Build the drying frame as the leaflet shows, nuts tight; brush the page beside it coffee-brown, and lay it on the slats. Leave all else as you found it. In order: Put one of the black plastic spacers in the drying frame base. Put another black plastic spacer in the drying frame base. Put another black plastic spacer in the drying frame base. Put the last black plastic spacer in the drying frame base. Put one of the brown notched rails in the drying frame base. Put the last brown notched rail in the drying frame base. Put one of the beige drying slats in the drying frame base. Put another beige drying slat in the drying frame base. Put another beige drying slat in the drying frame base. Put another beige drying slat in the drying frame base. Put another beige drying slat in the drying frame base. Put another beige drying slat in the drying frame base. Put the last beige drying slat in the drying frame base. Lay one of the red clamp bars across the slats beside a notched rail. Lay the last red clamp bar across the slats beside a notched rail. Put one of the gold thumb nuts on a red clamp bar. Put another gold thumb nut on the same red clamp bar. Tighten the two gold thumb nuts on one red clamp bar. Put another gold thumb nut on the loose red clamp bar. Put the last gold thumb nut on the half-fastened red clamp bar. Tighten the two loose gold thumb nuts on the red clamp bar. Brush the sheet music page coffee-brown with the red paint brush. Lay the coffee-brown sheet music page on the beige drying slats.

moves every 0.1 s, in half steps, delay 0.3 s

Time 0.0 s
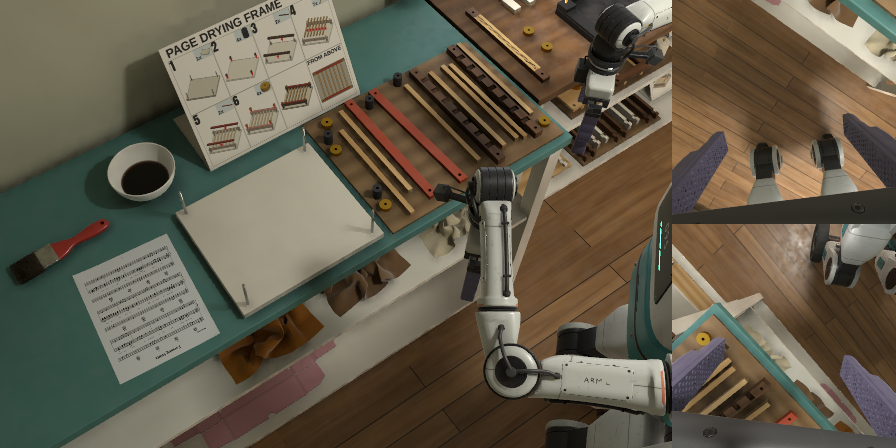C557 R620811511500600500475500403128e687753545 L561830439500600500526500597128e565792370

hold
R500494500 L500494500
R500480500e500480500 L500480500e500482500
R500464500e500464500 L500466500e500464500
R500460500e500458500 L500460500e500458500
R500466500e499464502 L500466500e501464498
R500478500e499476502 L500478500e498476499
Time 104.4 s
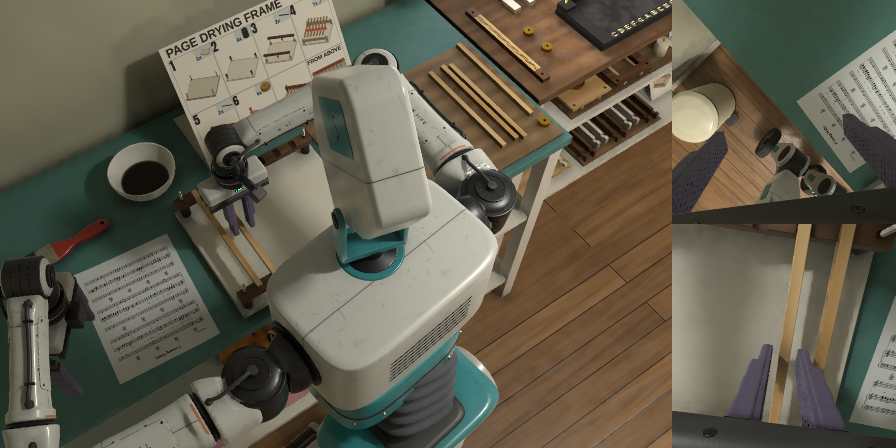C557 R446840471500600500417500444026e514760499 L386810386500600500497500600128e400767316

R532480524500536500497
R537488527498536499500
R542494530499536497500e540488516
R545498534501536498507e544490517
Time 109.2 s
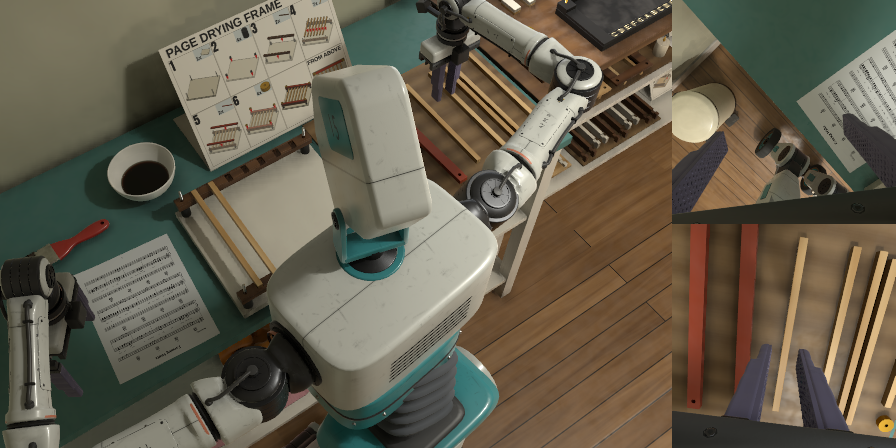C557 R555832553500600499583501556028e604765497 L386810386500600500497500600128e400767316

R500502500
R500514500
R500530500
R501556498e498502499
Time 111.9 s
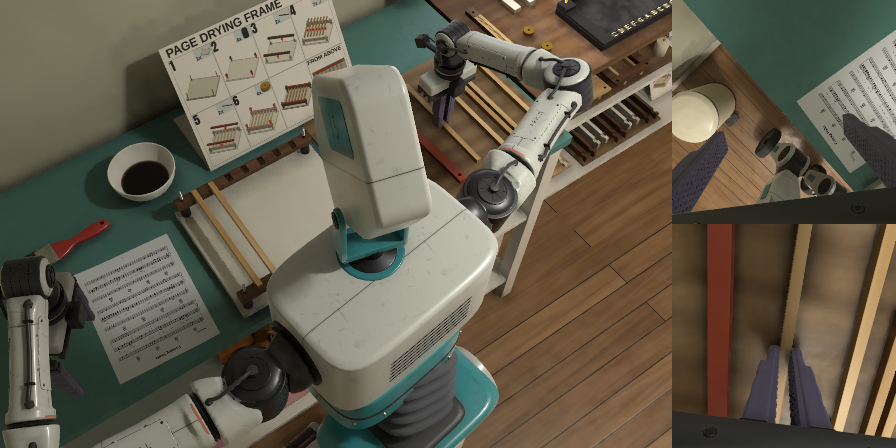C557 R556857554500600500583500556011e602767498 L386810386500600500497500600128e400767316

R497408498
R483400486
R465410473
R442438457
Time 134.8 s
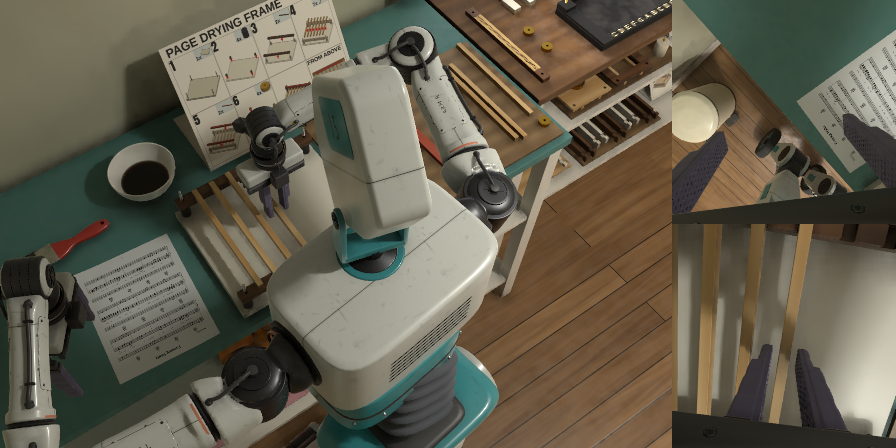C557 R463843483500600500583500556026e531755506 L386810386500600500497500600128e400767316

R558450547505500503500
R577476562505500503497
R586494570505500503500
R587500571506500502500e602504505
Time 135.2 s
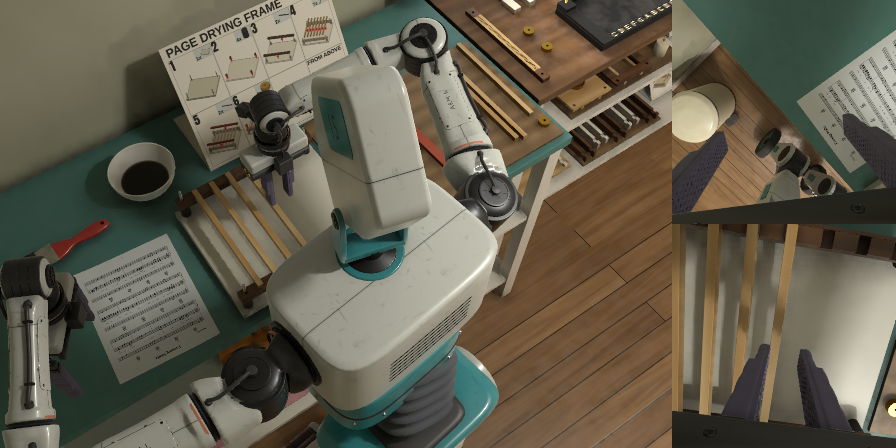C557 R466832486499600501583500556031e537750507 L386810386500600500497500600128e400767316

R587500568506500502500e600506496
R587500568506500502500e602512490
R587502568505502503500
R586500570505502503500
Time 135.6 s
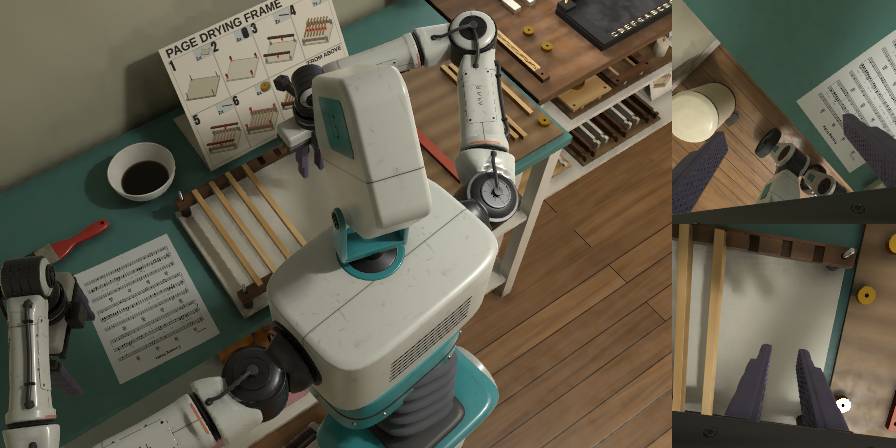C557 R484829501496600505583500556028e559749510 L386810386500600500497500600128e400767316

R587500571506500502500
R588500570506500502500
R588500570506500502500
R587500571506500502500
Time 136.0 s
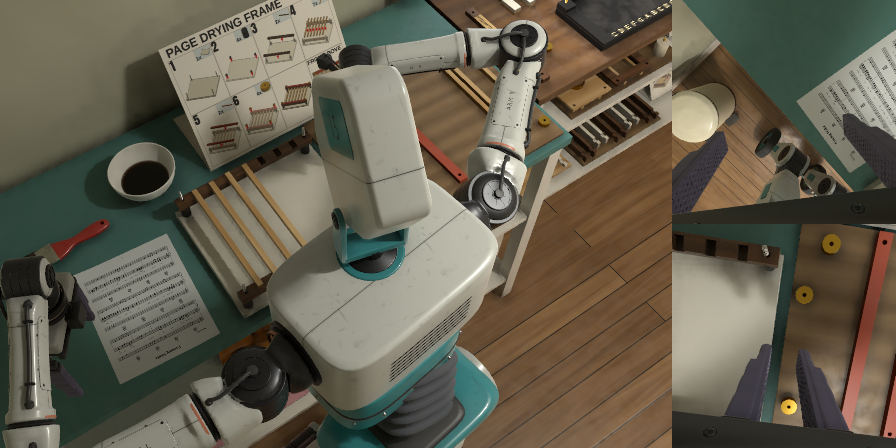C557 R502829516493599509583501556028e582754507 L386810386500600500497500600128e400767316

R586500570506502502500
R586500570506502502500
R586500570508500503500
R586500570507500504500
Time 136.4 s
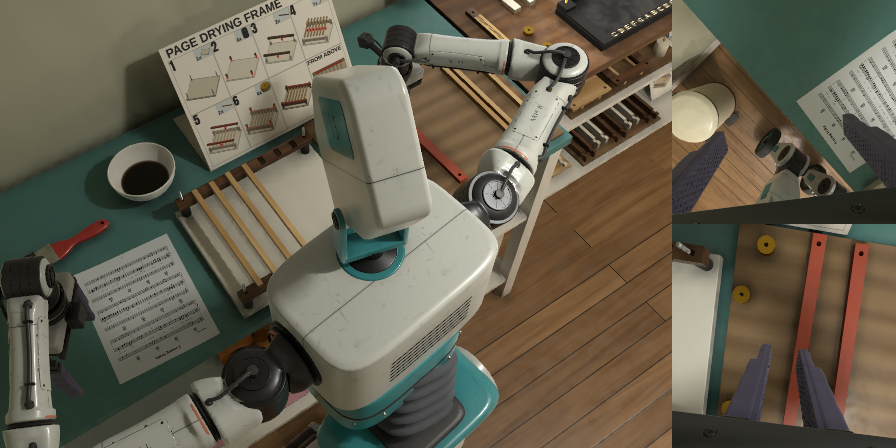C557 R521829531490599513583501556028e599761500 L386810386500600500497500600128e400767316

R587498571505500503500
R588500570506502502500
R587500568506502502500
R586498570508500503500
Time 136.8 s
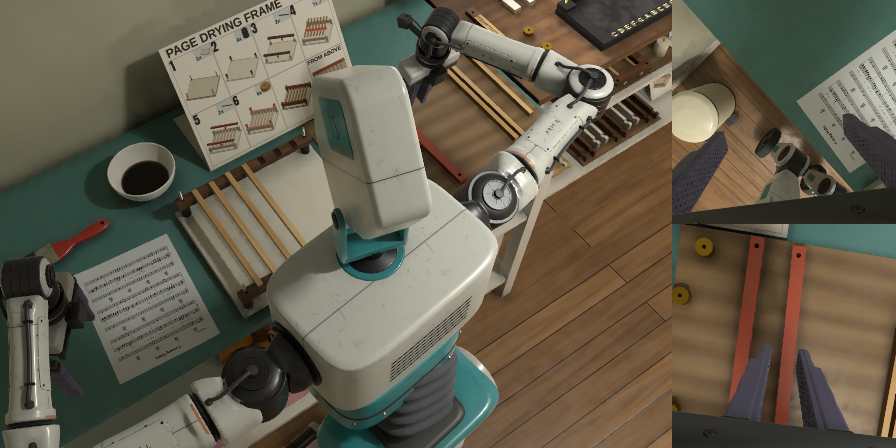C557 R540829547487598517583501556028e610767492 L386810386500600500497500600128e400767316

R586500570508500503500
R586500570506500502500
R586500570506502502500
R586500570508502503500
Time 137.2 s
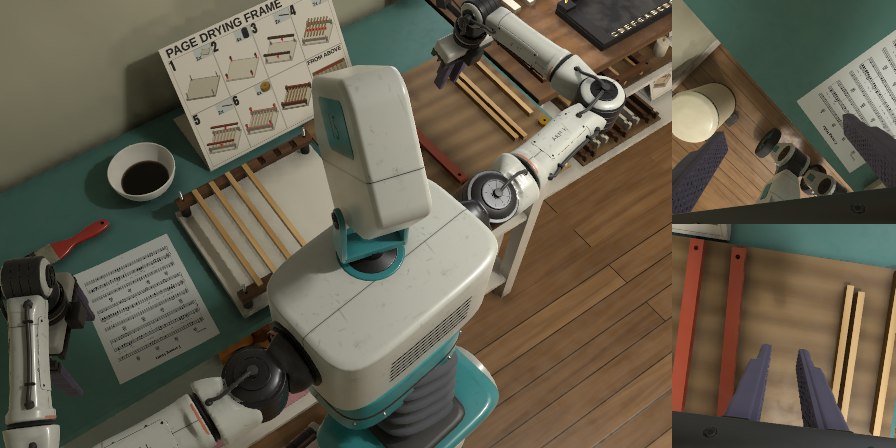C557 R559829562485597521583501556028e614769488 L386810386500600500497500600128e400767316

R584500569508500503500
R579504566508500503500
R558508550e476486522 Le502500501
R535512530e479486517 Le500502500
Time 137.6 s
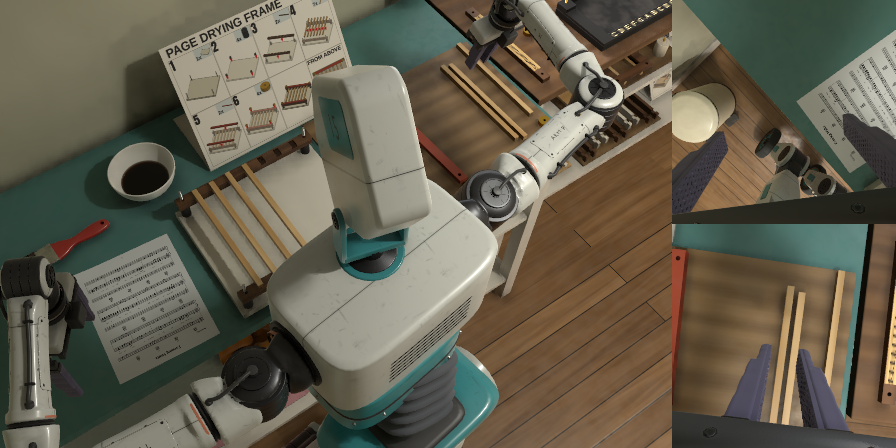C557 R578829578483595525583501555028e613768489 L386810386500600500497500600128e400767316

R513506516503500499500
hold
hold
R500500500
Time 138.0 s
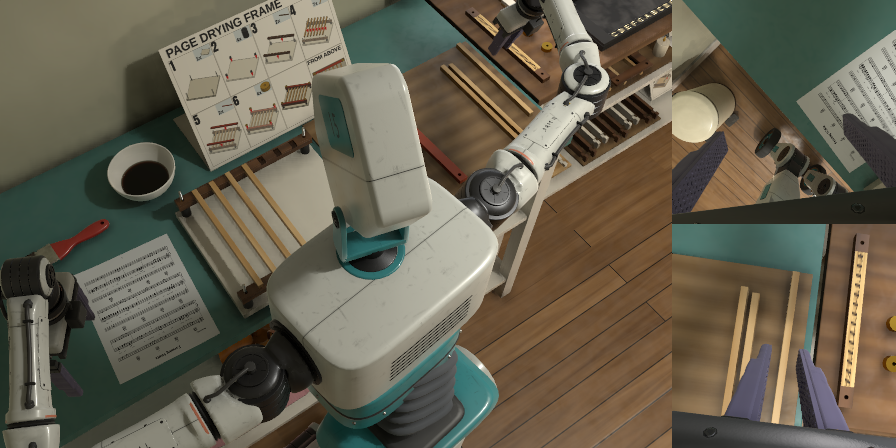C557 R591830588481594528583501555028e607766494 L386810386500600500497500600128e400767316

R500502500
R500514500
R498532499
R498558499
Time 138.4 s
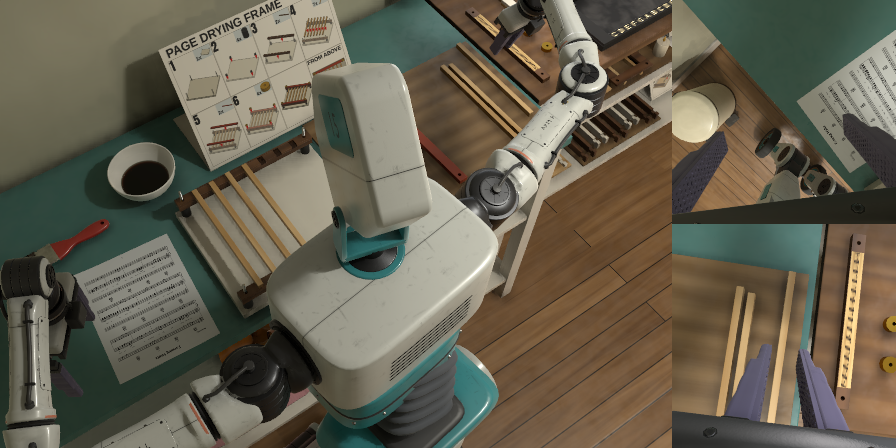C557 R591831589481594529583500555028e607766495 L386810386500600500497500600128e400767316

R500578500
R502582501
R500574500
R500556500
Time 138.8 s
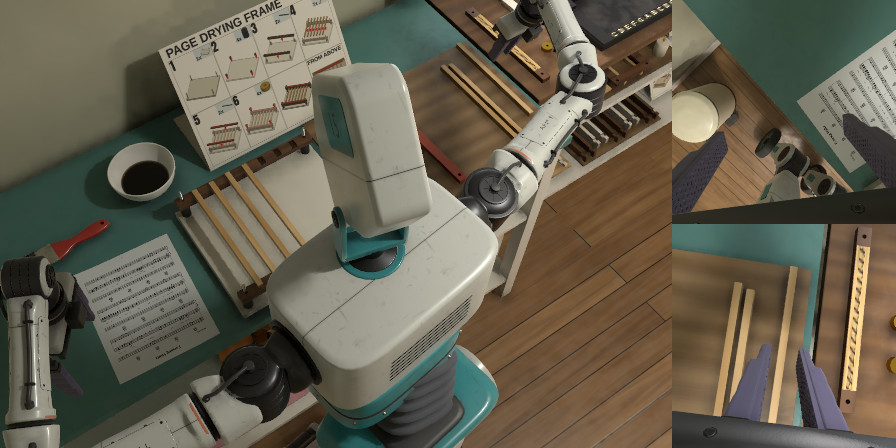C557 R591838589481594529583500555028e606767495 L386810386500600500497500600128e400767316

R500538500
R500518500
hold
R500500500500502500500
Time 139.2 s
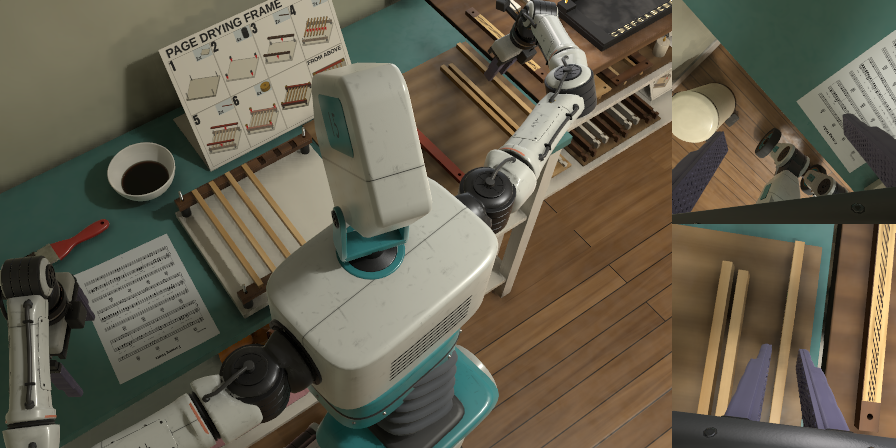C557 R591854589481594528583500555028e603770497 L386810386500600500497500600128e400767316

R500500500
hold
R500498500500500500479
hold
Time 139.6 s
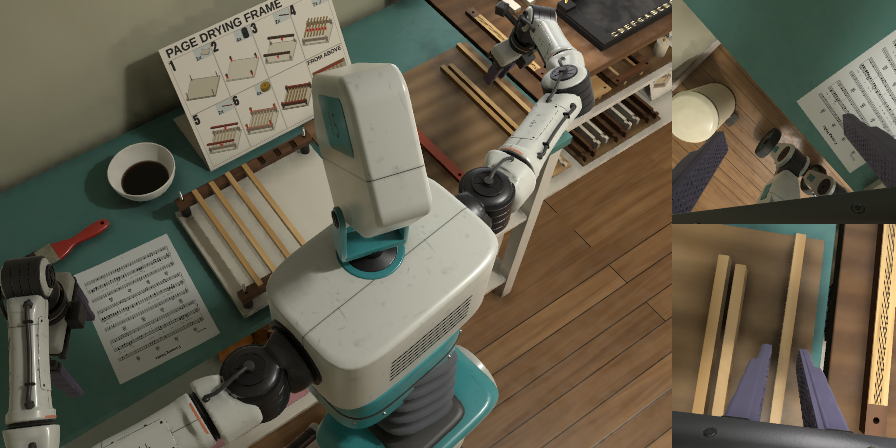C557 R591856589481594529584500555028e603770498 L386810386500600500497500600128e400767316

R500500500
hold
hold
hold
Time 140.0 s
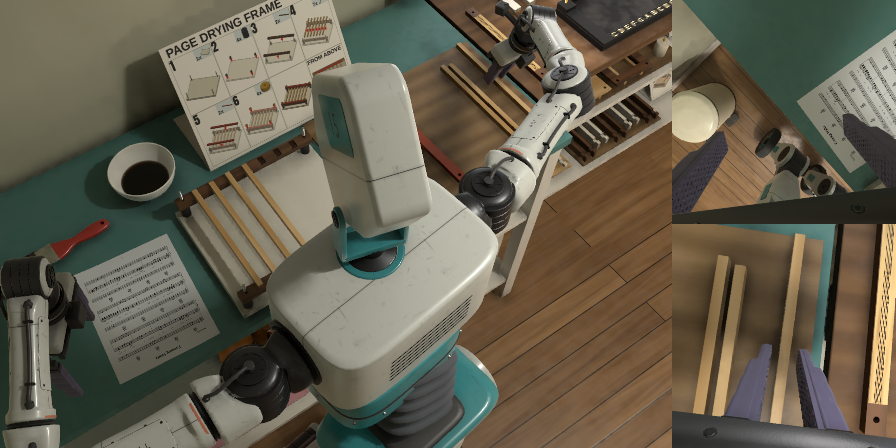C557 R591856589481594529584500555028e603770498 L386810386500600500497500600128e400767316

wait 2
R500484500
R500464500
R500436500
R497414498
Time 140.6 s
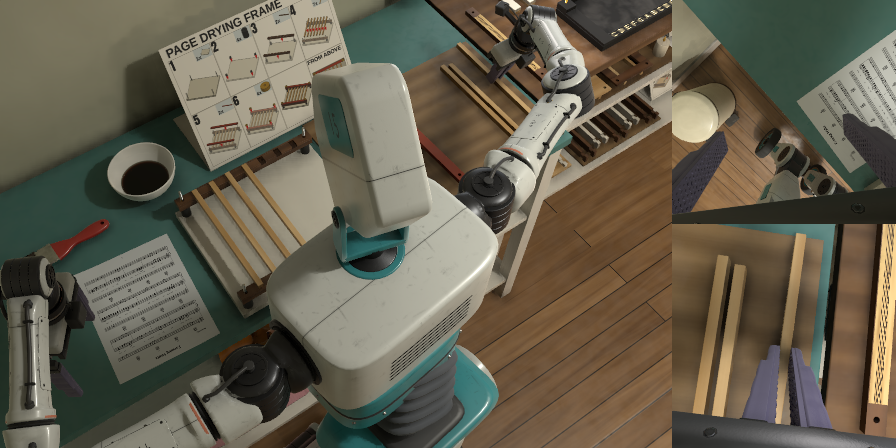C557 R591856589481594529584500555011e603770498 L386810386500600500497500600128e400767316

R486404488
R472408477
R452432459500498500500
R432460444
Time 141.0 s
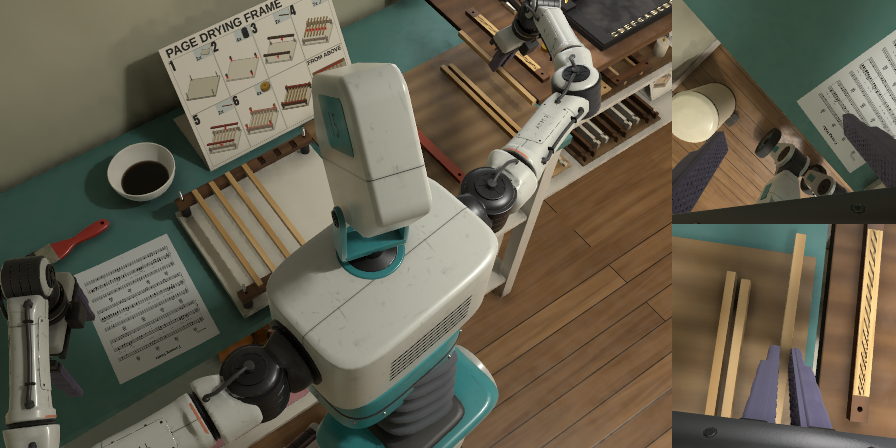C557 R591843589481594529584500555011e606768495 L386810386500600500497500600128e400767316

R420484436
R415496433
R416502431
R416502431e509510487
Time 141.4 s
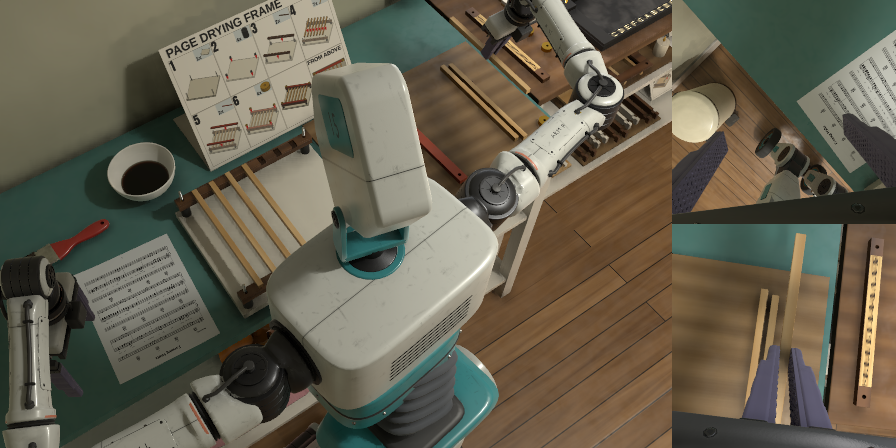C557 R581828581482594530584499555011e614768488 L386810386500600500497500600128e400767316

R416502431e503508492
R416502431e498502499
R416500431e497496505
R416502431497498501500e490494512
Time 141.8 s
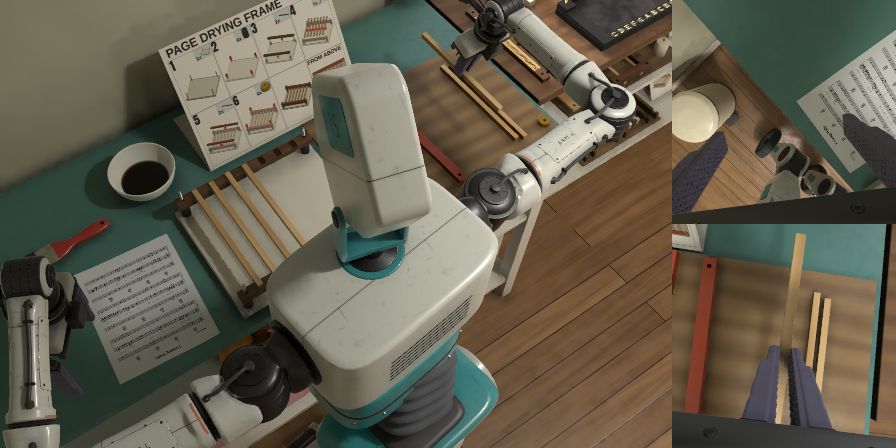C557 R563827566482594530584499555011e618770484 L386810386500600500497500600128e400767316

R418502432e485494519
R418500432
R418500432
R418500432
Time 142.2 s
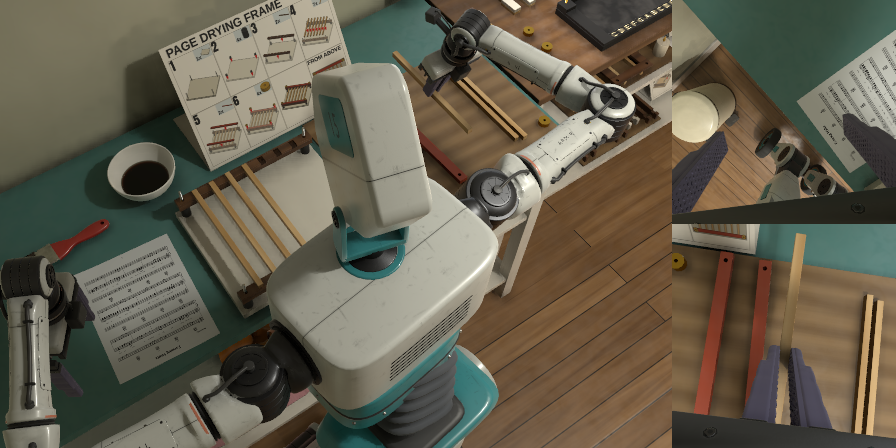C557 R545827551482594529583499555011e617770485 L386810386500600500497500600128e400767316

R418500432
R418500432e449474541
R417500434
R417498434
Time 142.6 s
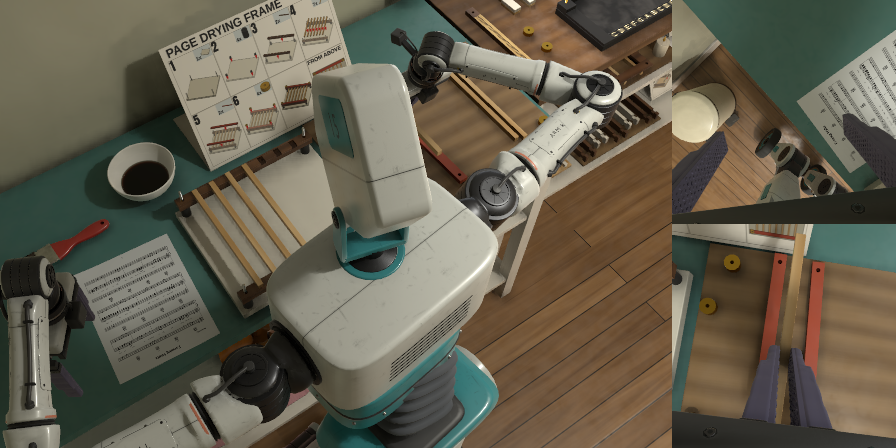C557 R528827536481594529583499555011e611767491 L386810386500600500497500600128e400767316

R418500432499498502500
R418500432
R418500432e404468538
R418500432
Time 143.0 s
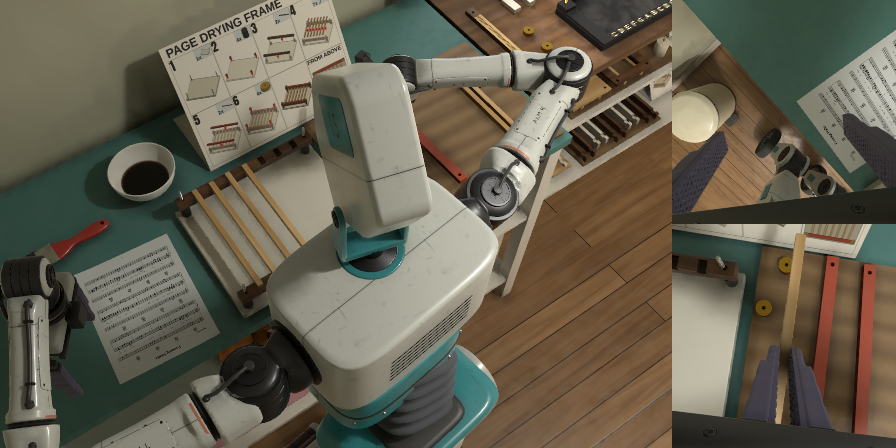C557 R510827521482594529583499555011e597761501 L386810386500600500497500600128e400767316

R418500432
R418500432
R420502436
R427506440e398488498
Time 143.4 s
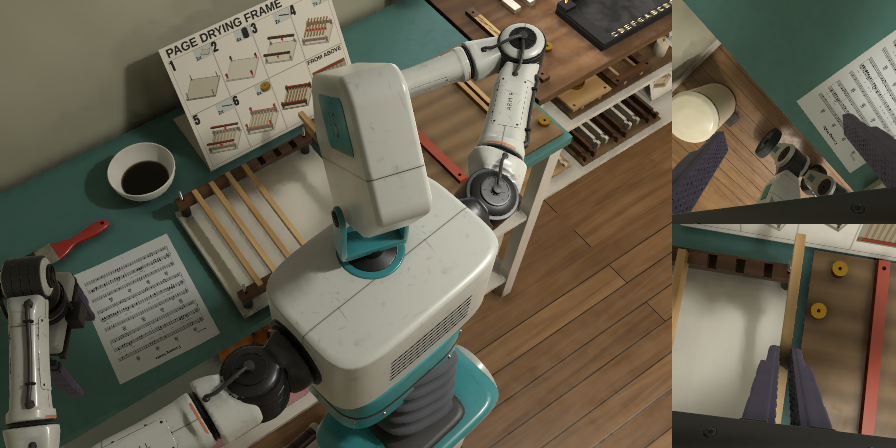C557 R492827506481594529583500556011e576755509 L386810386500600500497500600128e400767316

R446512458
R469514475
R488510490
hold
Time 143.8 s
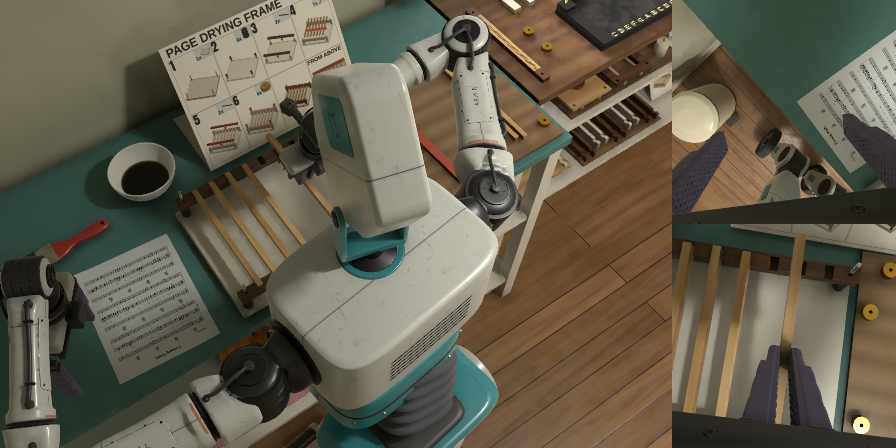C557 R475828491481594528583500556011e551752511 L386810386500600500497500600128e400767316

hold
hold
R500510500
R500522500
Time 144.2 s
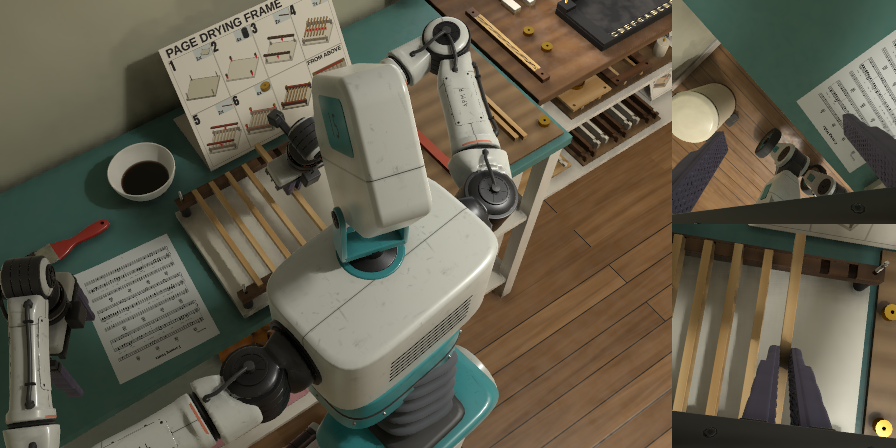C557 R471830488481594528583500556011e545753510 L386810386500600500497500600128e400767316

R502536501
R502544501
R500538500
R500526500
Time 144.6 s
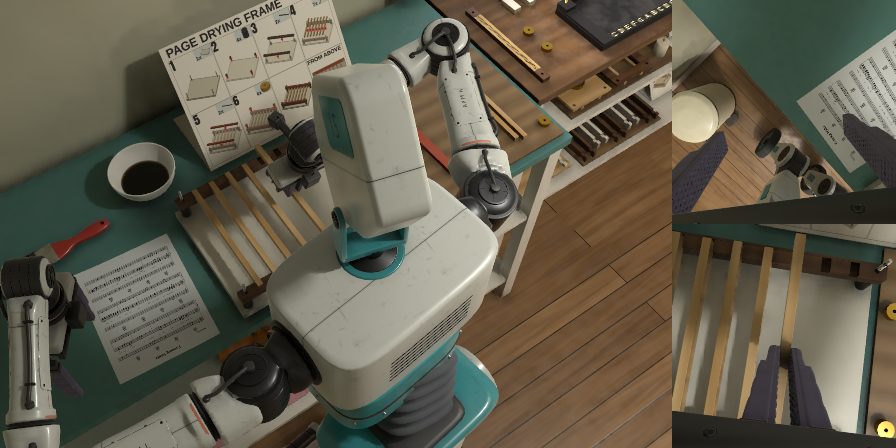C557 R471833488481594528583500556011e545754510 L386810386500600500497500600128e400767316

R500520500
R500516500
R500508500500498500500
hold
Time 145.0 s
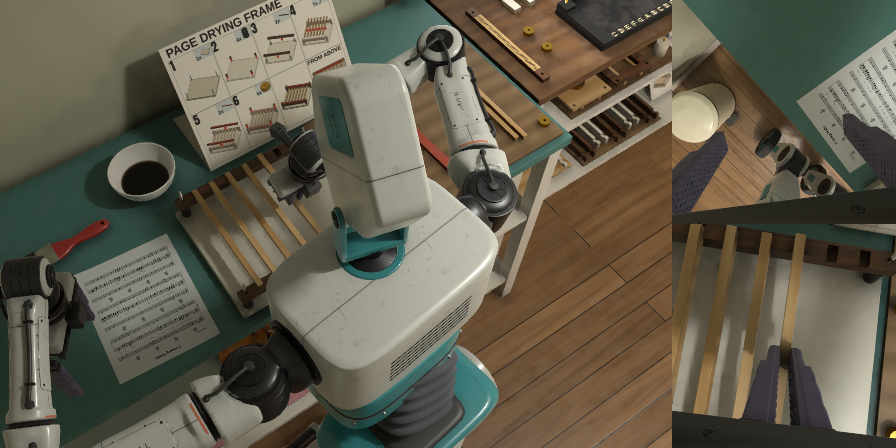C557 R471840488481594528583500556011e544759511 L386810386500600500497500600128e400767316

hold
R500502500500500500515
hold
hold
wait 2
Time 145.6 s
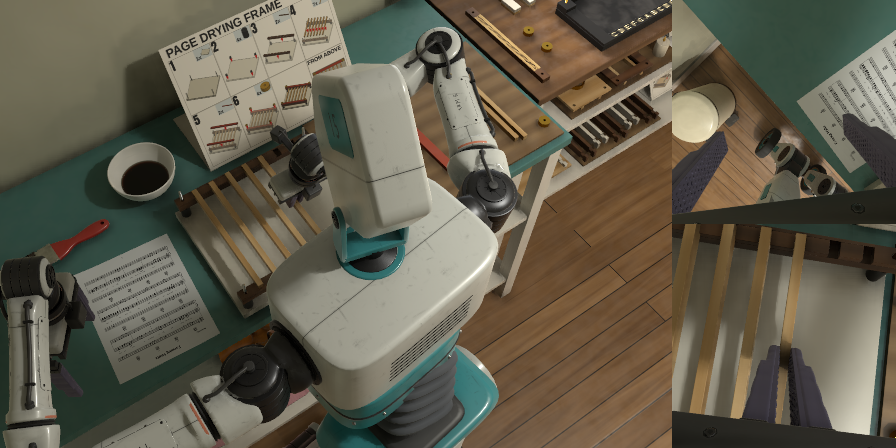C557 R471842488481594528583500556011e544760511 L386810386500600500497500600128e400767316

hold
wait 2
R500484500
R504464501500500500503
R520442506497500498500e532464499
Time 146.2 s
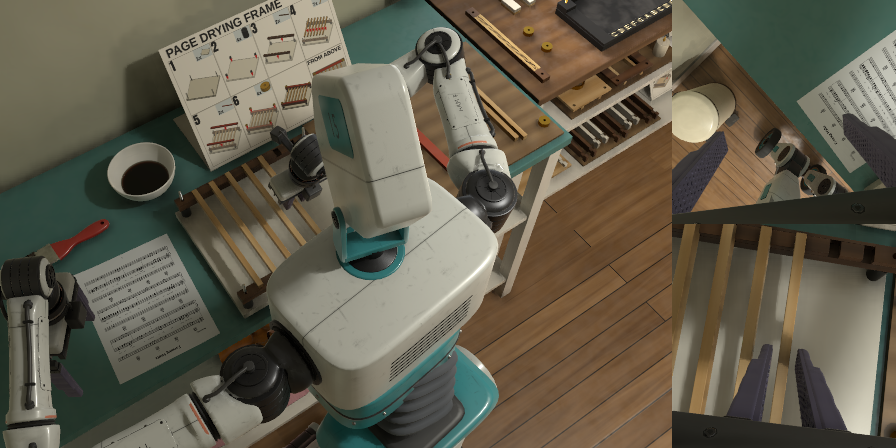C557 R471843488481594528583500556026e544760511 L386810386500600500497500600128e400767316

R542436516495500497500e558462499
R569454526495500497500e590480501
R592478534493500496495e612500497 L500500500
R604494539494500494500e624514490
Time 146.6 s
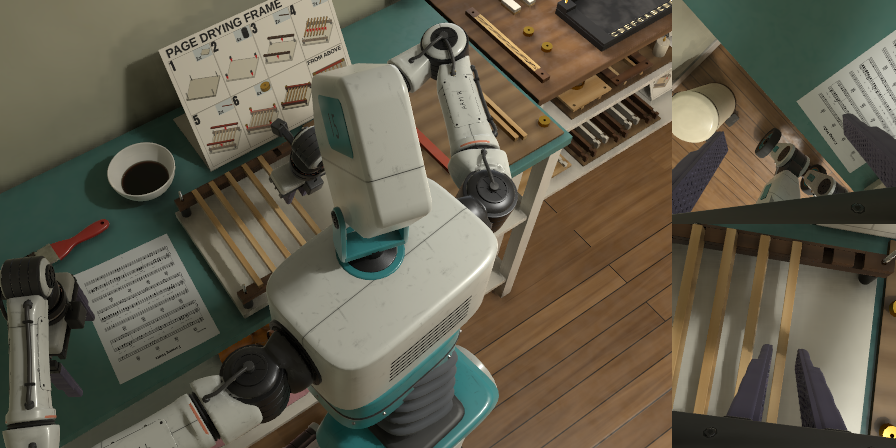C557 R473835489481594528583500556026e547756511 L386810386500600500497500600128e400767316

R605500540494500494500e628520479
R605502540494500494505e624524467
R605502540494502494500e619530456
R605502540494502494500e614532446
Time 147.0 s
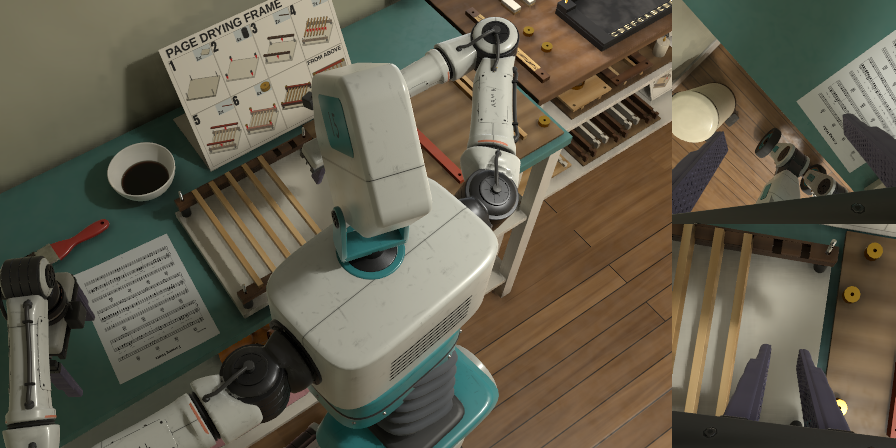C557 R491829496483596524582500557029e570755510 L386810386500600500497500600128e400767316

R604500539494500494500
R604500539494500494500
R605500540496500495500
R605500540496500495500
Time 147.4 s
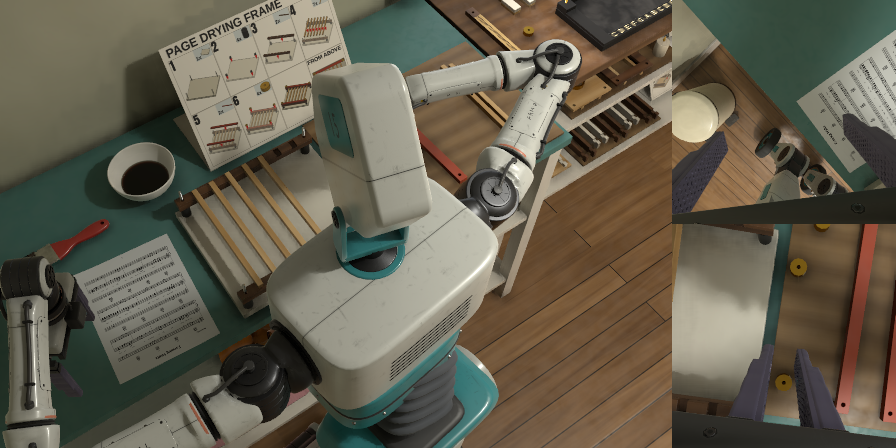C557 R514829505486597519583501556024e598761501 L386810386500600500497500600128e400767316

R605502540494502494500
R605502540494502494500
R605500540494500494500e533526445
R605500540494500494500e526526453
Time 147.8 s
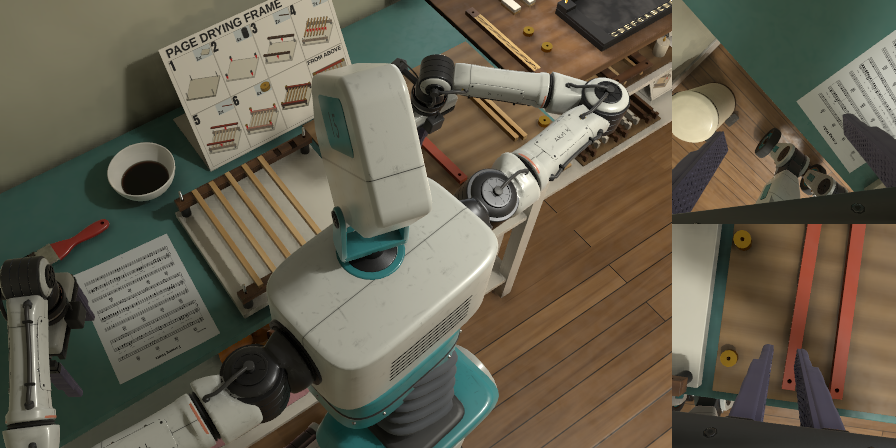C557 R537829514489598515582500557024e617770485 L386810386500600500497500600128e400767316

R604500539496500495500e520520458
R604500539496500495500e515514467
R605500540494500494500e510508478
R605500540494500494500e505500489
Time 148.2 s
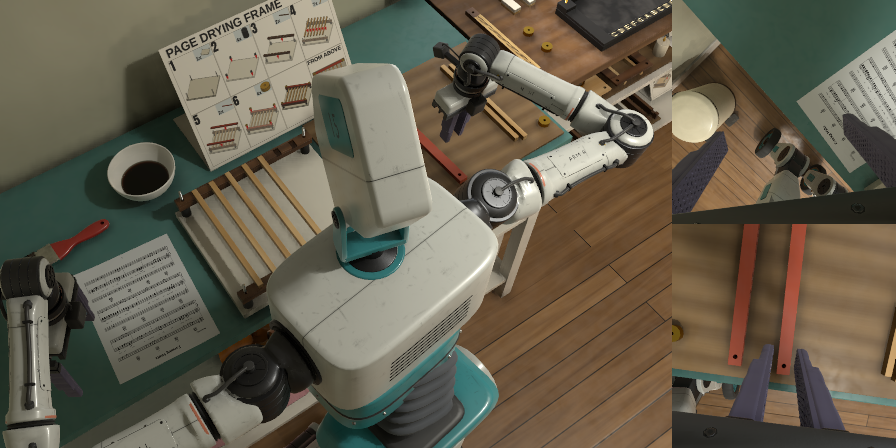C557 R559829523492599511583501556024e625776472 L386810386500600500497500600128e400767316

R604502542494502494500e504502491
R602506541496502495500
R597514537494500494500
R577540529494500494500
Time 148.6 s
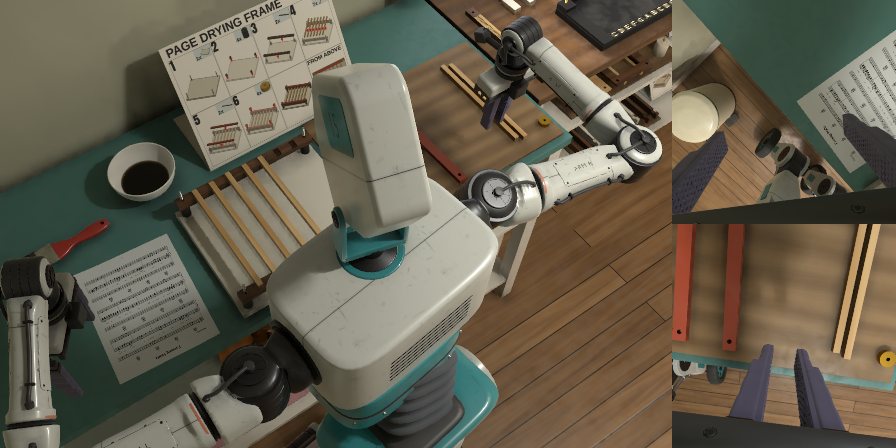C557 R582829531495600506583501556024e627778467 L386810386500600500497500600128e400767316

R551564521497500493500e497500508
R526562512499500494500
R508544505
R499524502499500497500
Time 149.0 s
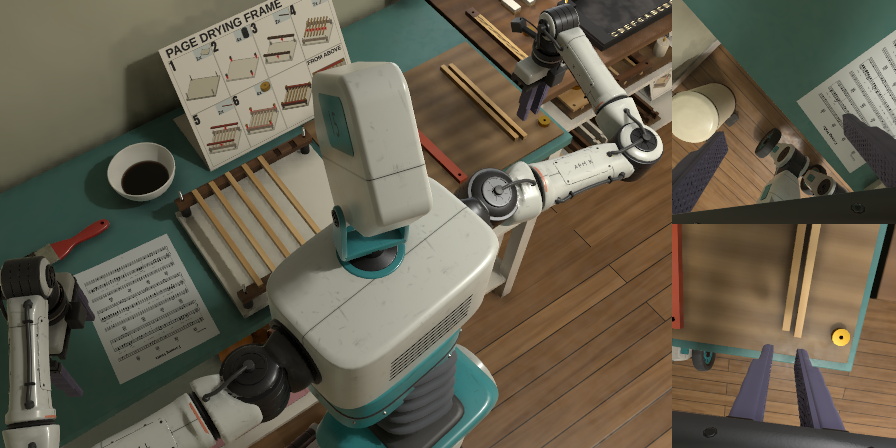C557 R602834539497600501583502556024e627776467 L386810386500600500497500600128e400766316

hold
R499500502
hold
R500500500
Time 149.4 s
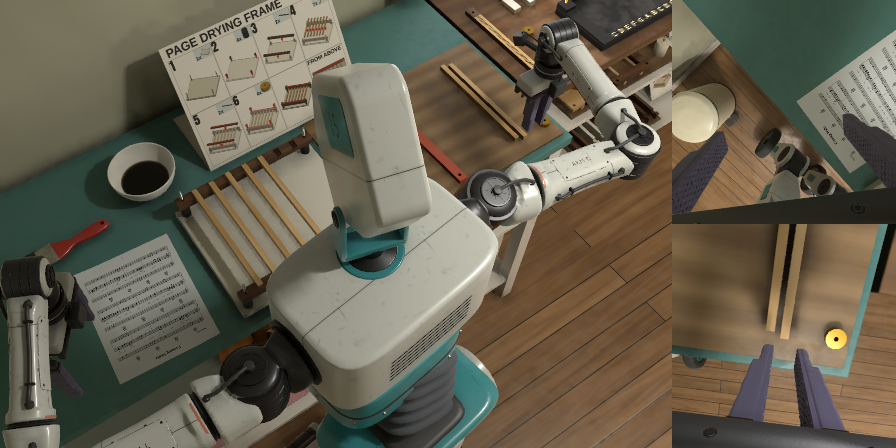C557 R606844540500600500583500556024e627776468 L386810386500600500497500600128e400767316

R500508500
R500518500
R500532500
R499542502
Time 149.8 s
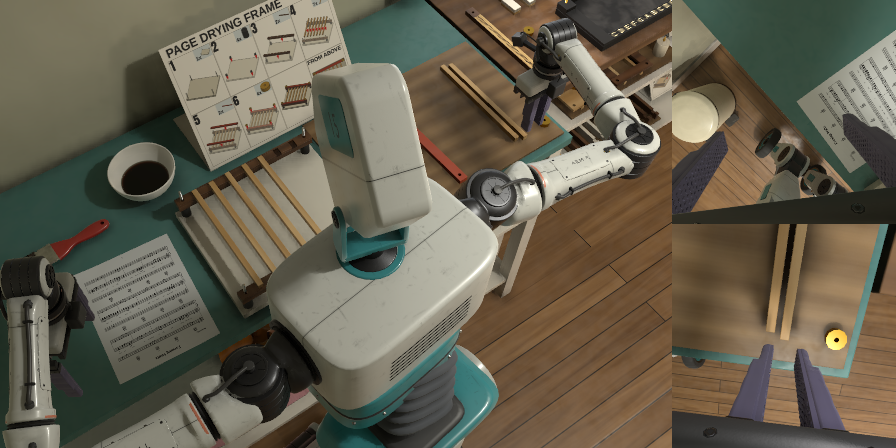C557 R605844540500600500583500556024e627776468 L386810386500600500497500600128e400767316

R499544502502500501500
R500538500e499506502
R500530500e499506502
R500520500e499504502
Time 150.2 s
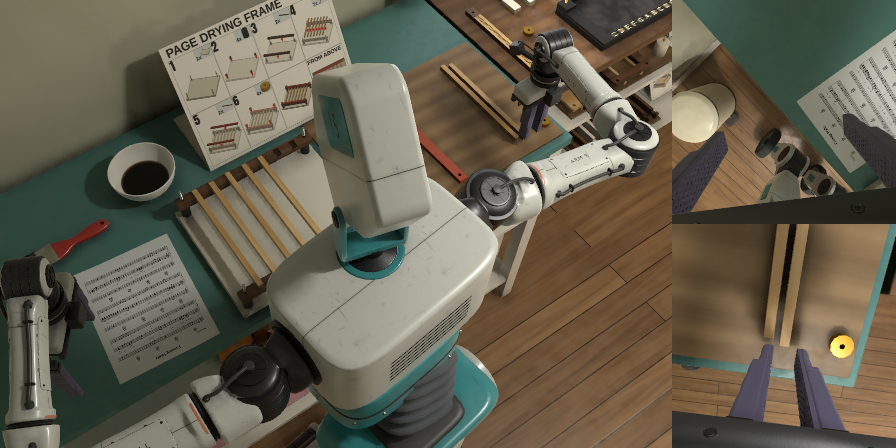C557 R605852541500600500583500556024e627776469 L386810386500600500497500600128e400767316

R498510499
R500502500
hold
hold
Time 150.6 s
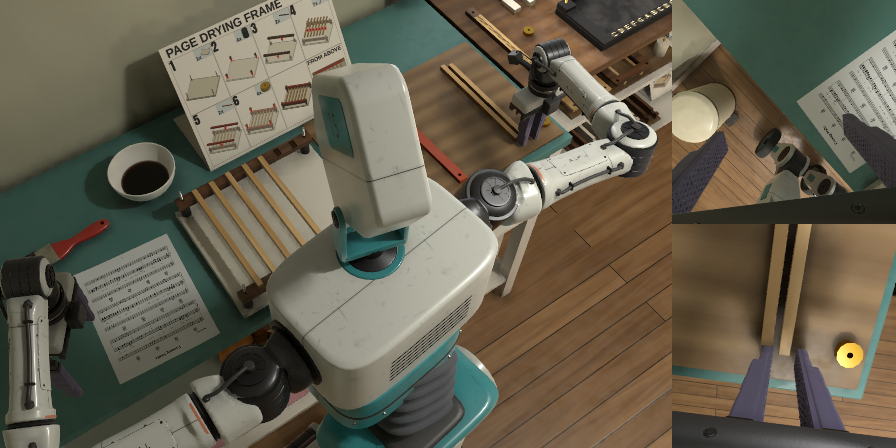C557 R605857540500600500583500556024e626777469 L386810386500600500497500600128e400767316

R500500500500500500483
hold
hold
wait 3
R502500501
